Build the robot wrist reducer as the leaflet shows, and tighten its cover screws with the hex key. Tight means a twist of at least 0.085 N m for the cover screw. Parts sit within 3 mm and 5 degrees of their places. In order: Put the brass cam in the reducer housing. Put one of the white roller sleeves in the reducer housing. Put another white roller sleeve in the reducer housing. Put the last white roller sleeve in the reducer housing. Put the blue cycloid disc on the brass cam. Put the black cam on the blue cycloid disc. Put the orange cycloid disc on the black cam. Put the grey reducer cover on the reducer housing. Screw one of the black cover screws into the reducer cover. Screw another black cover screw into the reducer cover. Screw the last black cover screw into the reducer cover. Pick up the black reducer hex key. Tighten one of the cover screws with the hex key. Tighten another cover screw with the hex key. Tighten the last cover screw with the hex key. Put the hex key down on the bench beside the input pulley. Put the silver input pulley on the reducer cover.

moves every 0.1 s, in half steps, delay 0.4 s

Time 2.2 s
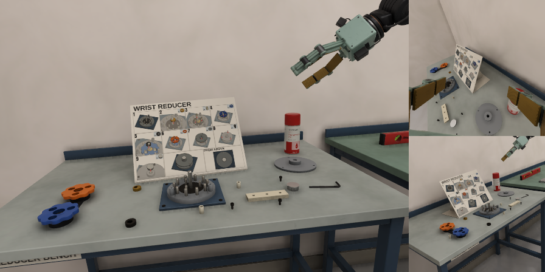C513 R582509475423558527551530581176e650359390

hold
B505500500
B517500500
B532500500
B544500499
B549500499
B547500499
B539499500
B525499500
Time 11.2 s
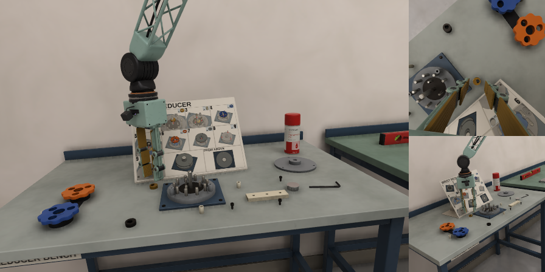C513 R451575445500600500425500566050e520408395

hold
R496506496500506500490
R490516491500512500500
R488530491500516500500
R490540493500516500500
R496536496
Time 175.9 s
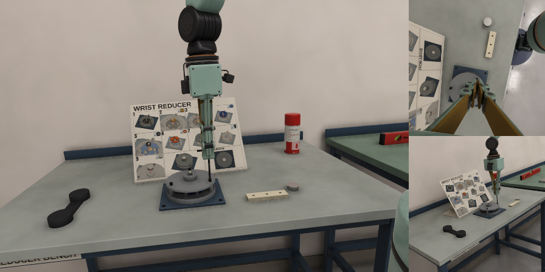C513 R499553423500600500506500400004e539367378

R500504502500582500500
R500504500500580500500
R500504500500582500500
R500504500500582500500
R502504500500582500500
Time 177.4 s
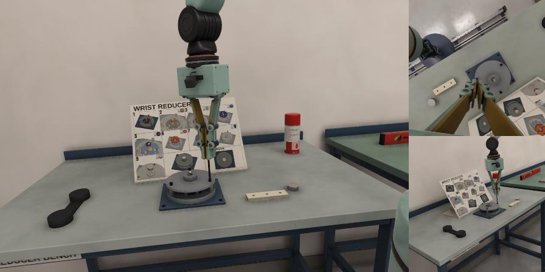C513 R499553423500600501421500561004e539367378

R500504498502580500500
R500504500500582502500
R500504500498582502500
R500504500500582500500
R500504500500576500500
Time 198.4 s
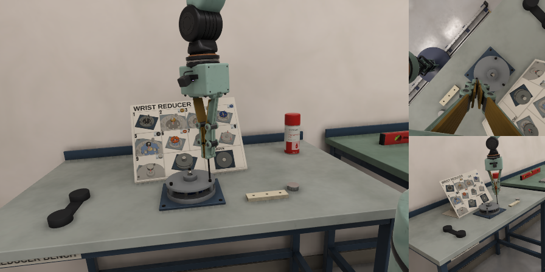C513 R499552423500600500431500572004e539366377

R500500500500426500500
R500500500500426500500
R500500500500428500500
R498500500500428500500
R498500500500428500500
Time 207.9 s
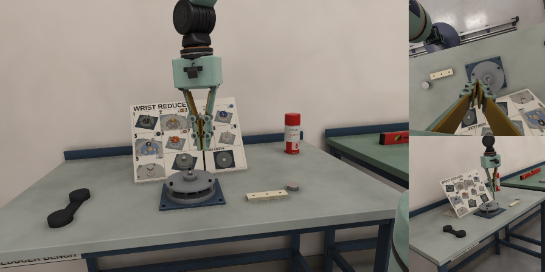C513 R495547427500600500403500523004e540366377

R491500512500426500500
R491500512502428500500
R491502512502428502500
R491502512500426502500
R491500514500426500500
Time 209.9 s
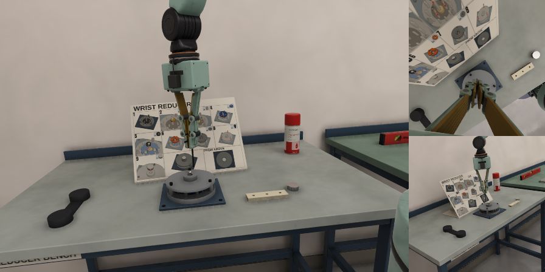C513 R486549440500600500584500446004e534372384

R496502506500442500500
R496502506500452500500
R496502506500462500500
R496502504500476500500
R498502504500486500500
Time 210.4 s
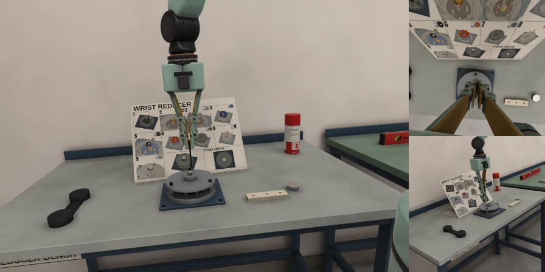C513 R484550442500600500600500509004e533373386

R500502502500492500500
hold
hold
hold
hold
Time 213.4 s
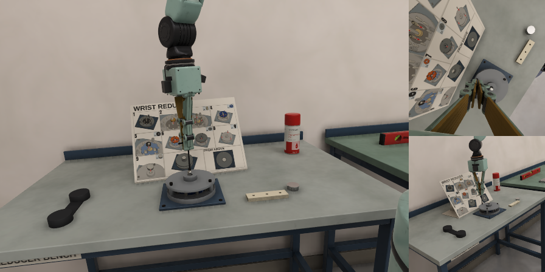C513 R482552446501600501539500408004e530376390

R500504500500580502500
R498504500500580500500
R498504500500580500500
R500504500500580502500
R502502498500578502500
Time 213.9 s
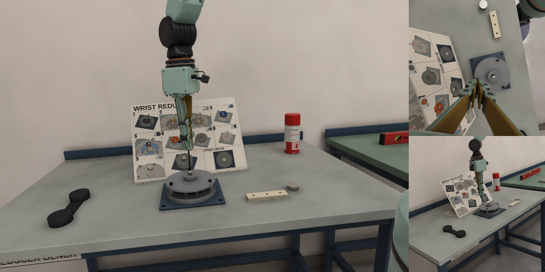C513 R482552446500600500465500406004e530376390

R500502500498578500500
R498500500498578498500
R500500500498578500500
R500500498500580500500
R500500498500580502500
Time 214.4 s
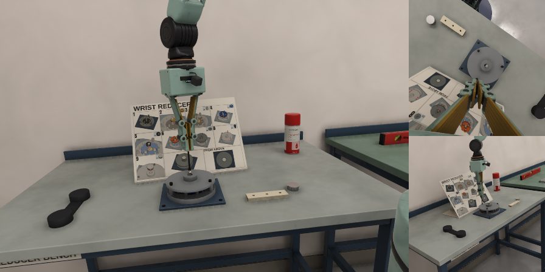C513 R482553446499600501410500456004e531376390

R500500500500578500500
R500500500498578500500
R500500500498578500500
R500500500500578500500
R500500500500578500500
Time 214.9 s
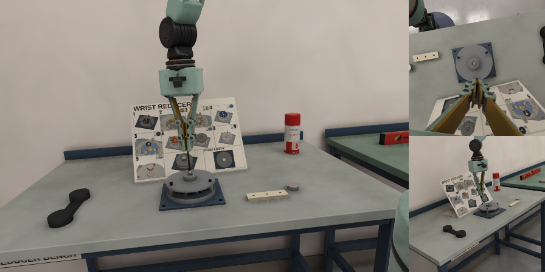C513 R482553446500600501404500529004e530376390

R500500500500578500500
R500500500500578502500
R500500500500578502500
R500500500500578500500
R498500500500580500500
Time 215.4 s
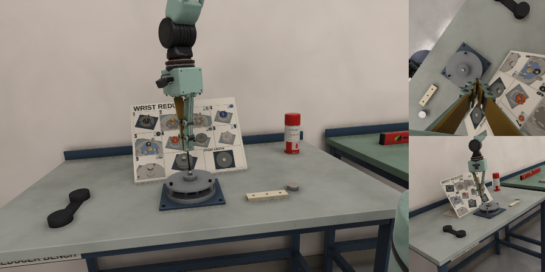C513 R482553446501600500450500587004e530376390

R498500500500580500500
R500500500500578502500
R500500500500572502500
R500500500500544500500
R500500500500516500500
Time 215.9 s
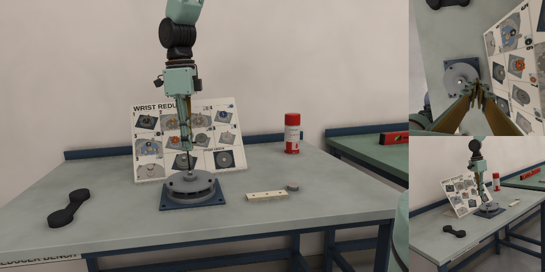C513 R482553446501600500524500597004e530377390

hold
R500500500
hold
R498494500500496500500
R500490500500490500500
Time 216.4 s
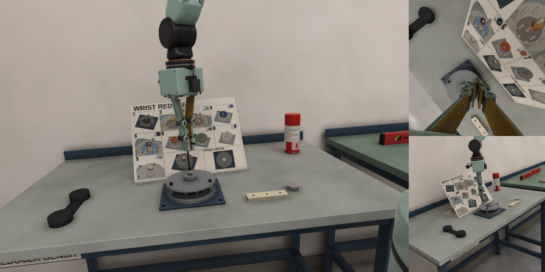C513 R482553446500600500562500579004e530377390

R500490500502464502500
R500496500502436502500
R500500500500422500500
R500500500500422498500
R500500500500422498500
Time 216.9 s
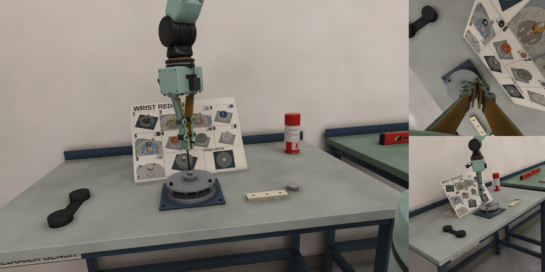C513 R482552446500600500556500583004e530376390

R500500500500422500500
R500500500500422500500
R500500500500422500500
R500500500500422500500
R500500500500422500500
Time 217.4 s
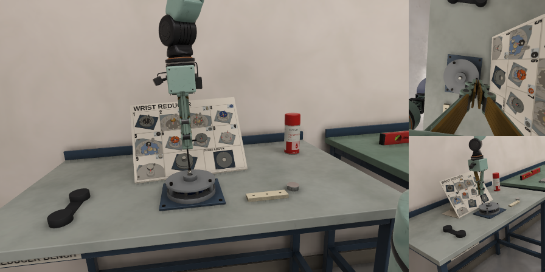C513 R482552446500600500486500599004e531376389

R500500500500422500500
R500500500500422500500
R500500500500422498500
R500500500500422498500
R500500500500420500500
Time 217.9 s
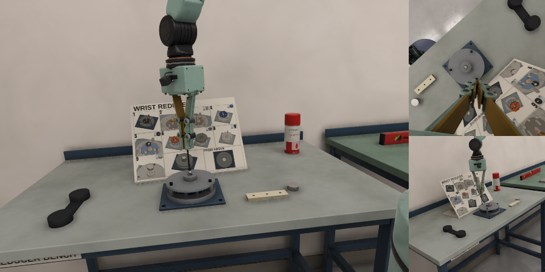C513 R482552446500600500422500563004e531376389

R500500500500420500500
R500500500500422500500
R500500500500422500500
R500500500500422500500
R500498500500422500500
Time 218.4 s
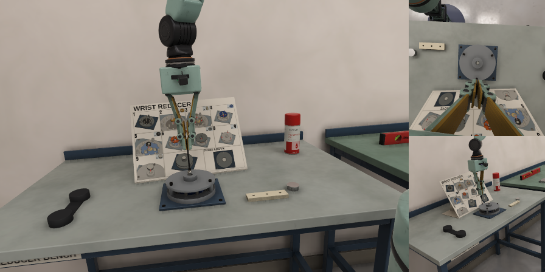C513 R482552446500600500400500492004e531376389

R500500500500422500500
R500500500500422500500
R500500500500422500500
R500500500500420498500
R500500500500420498500
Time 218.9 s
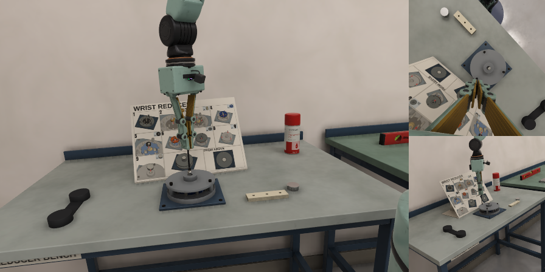C513 R482551446500600500432500426004e531376389

R500500500500422500500
R502500500500422500500
R500500500500428500500
R500504500500456500500
R500508500500484500500
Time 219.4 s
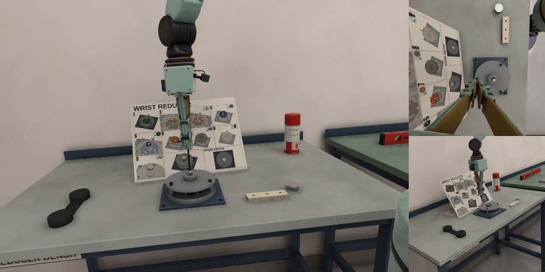C513 R482552446500600500501500400004e531376389

hold
R500502500
hold
hold
R500502500500532500500
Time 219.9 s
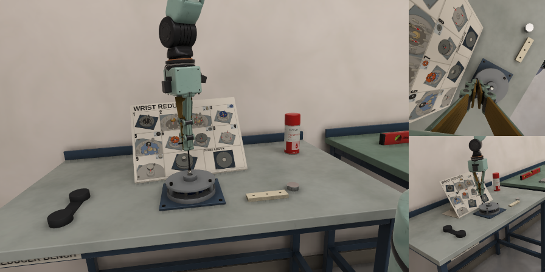C513 R482553446500600500543500410004e530376390

R500502500500566500500
R500502500500580500500
R500502500500580500500
R500502500500580500500
R500502500500578500500
R500502500500578500500
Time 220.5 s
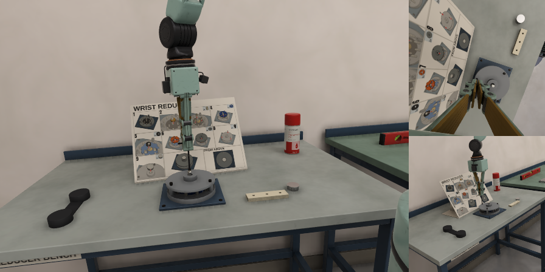C513 R482553446500600500520500402004e530376390

R500502500500580500500
R500502500500580500500
R500502500500580500500
R500502500500580500500
R500502500500578500500
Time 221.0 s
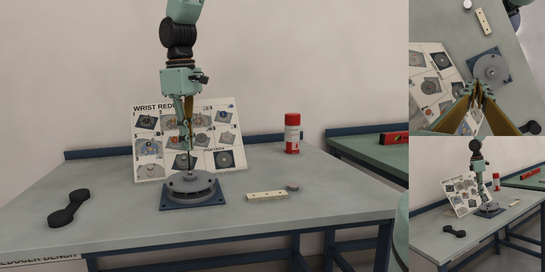C513 R482553446500600500446500416004e530376390

R500502500500578500500
R500502500500580500500
R500502500500580500500
R500502500500578500500
R500502500500578500500
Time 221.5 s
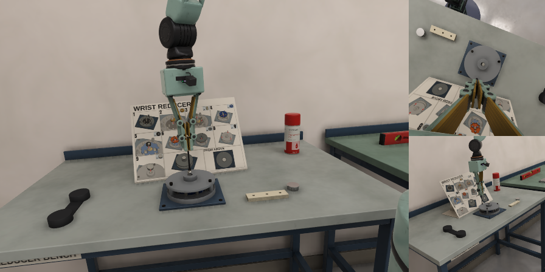C513 R482553446500600500403500476004e530376390

R500502500500580500500
R500502500500580500500
R500502500502580500500
R500502500502578500500
R500502500500578502500
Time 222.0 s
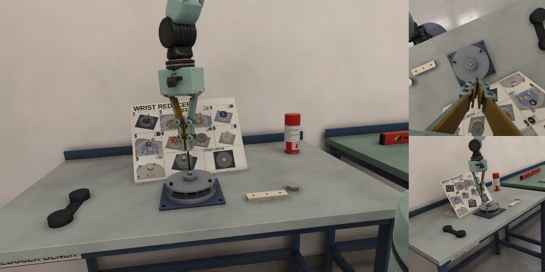C513 R482553446500600500413500549004e530376390

R500502500500580502500
R500502500500580500500
R498502500500578500500
R500504500500578500500
R500504500500580502500
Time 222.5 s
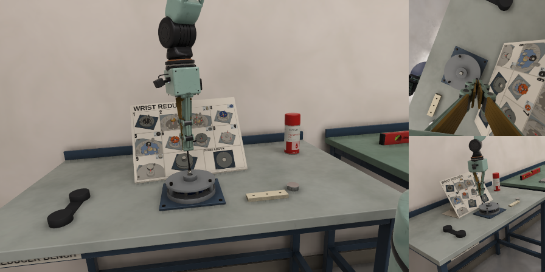C513 R482553446500600500471500596004e530376390

R500502500500574502500
R500502500500544500500
R498502500500516500500
R500502500500502500500
hold
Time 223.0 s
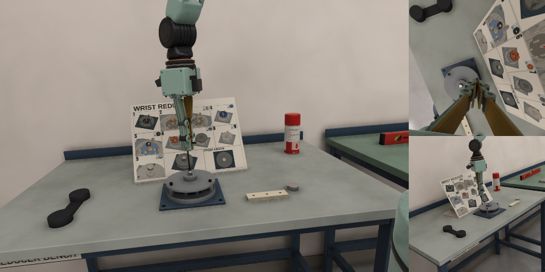C513 R482553446500600500545500589004e530376390

hold
R498496500500496500500
R498492500500488500500
R500492500500460500500
R500496502500434500500
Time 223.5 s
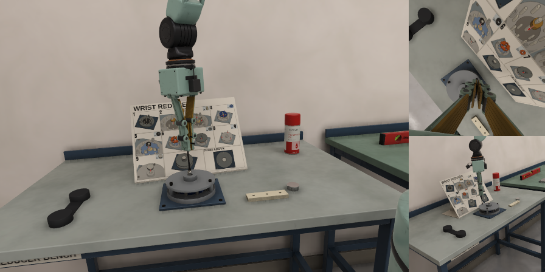C513 R482553446500600500563500578004e530376390

R500500500500424500500
R500500500500422500500
R500500500500422500500
R500500500500422500500
R500500500500422500500
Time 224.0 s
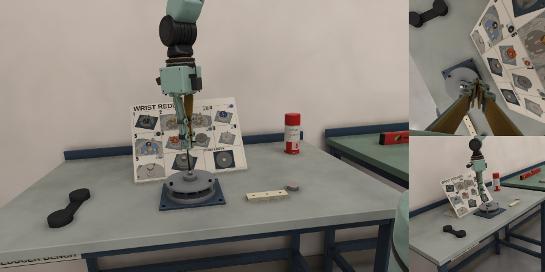C513 R482552446500600500538500592004e531376389

R500500500500422500500
R500500500500422500500
R500500500500422498500
R502500500500420498500
R500500500500420500500
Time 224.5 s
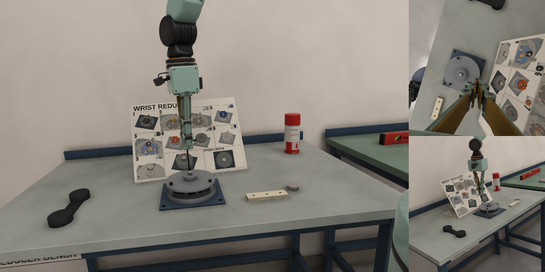C513 R482552446500600500465500594004e531376389

R500500500500422500500
R500500500500422500500
R500500500500422500500
R500500500500422500500
R500500500500420500500
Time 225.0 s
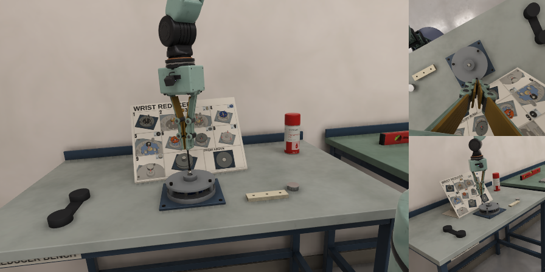C513 R482552446500600500410500544004e531376389

R500500500500422500500
R500500500500422500500
R500500500500422500500
R500500500500422500500
R500500500500422500500
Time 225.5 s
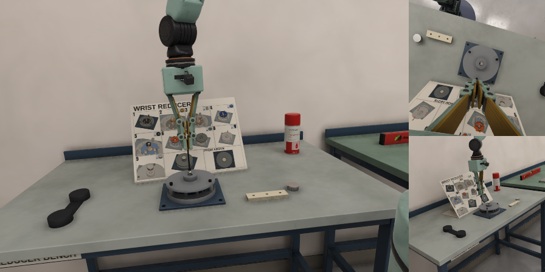C513 R482552446500600500404500470004e531376389

R500500500500422500500
R500500500500420500500
R500500500500420500500
R500500500500422500500
R500500500500422500500
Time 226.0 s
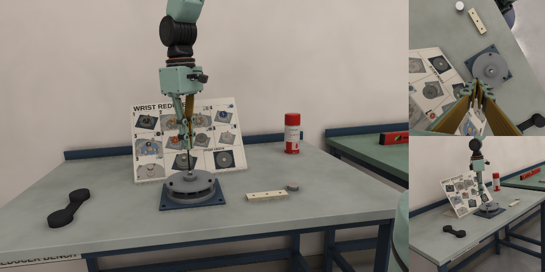C513 R482552446500600500450500413004e531376390

R502500500500428500500
R502504500500456500500
R500508500500484500500
hold
hold
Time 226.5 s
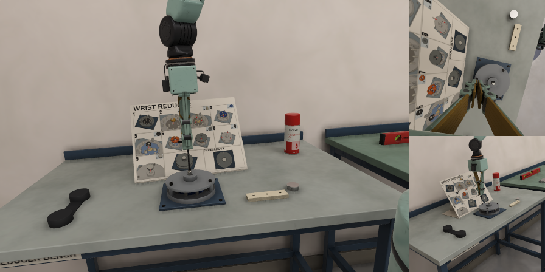C513 R482552446500600500524500403004e531376390

hold
R500502500502534500500
R500504500500566500500
R500504500500578500500
R500504500500580500500
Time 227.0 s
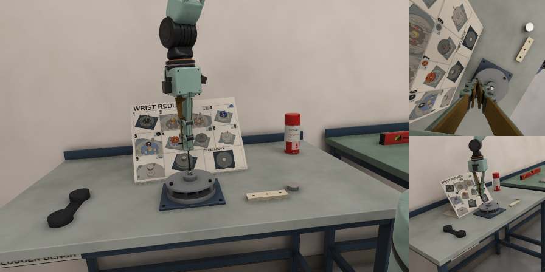C513 R482553446500600500543500410004e530376390

R500504500500580500500
R500504500500580500500
R500504502500580500500
R500504500500582500500
R500504500500582500500
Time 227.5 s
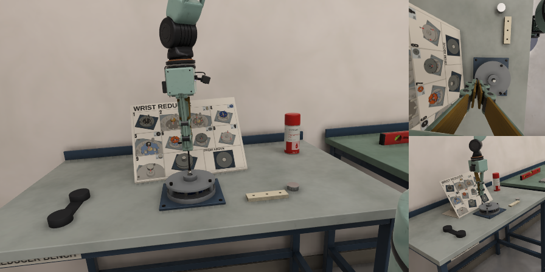C513 R482553446500600500489500401004e530376390

R500504500500580500500
R500504500500580500500
R500504500500580500500
R500504500500580500500
R500504500500580500500
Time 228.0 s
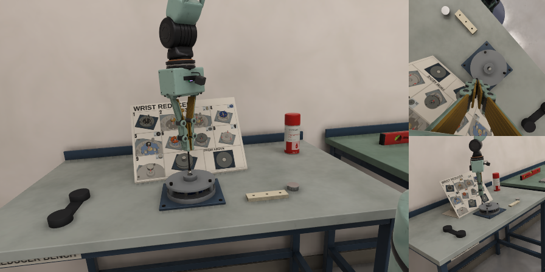C513 R482553446500600500423500436004e530376390

R500504500500580500500
R500504500500580500500
R500504500500580500500
R500504500500580500500
R500504500500580500500
